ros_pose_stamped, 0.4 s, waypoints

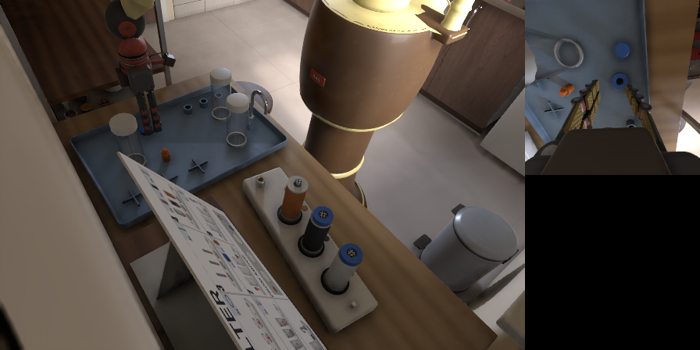R 664 -156 59, -1 1 -100, -12 -99 -1, 54. Base. Camera 873 583 720, -42 -48 -77, -81 58 8
pose: {position: {x: 0.6643, y: -0.1557, z: 0.0588}, orientation: {x: -0.998, y: 0.059, z: 0.003, w: 0.005}}
gripper: {position: 0.0539}
base: {forward: 0.0000, left: 0.0000, turn_left: 0.000}

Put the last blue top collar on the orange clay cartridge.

pose: {position: {x: 0.6688, y: -0.1736, z: 0.0508}, orientation: {x: -0.998, y: 0.059, z: 0.002, w: 0.000}}
base: {forward: 0.0005, left: -0.0002, turn_left: 0.000}
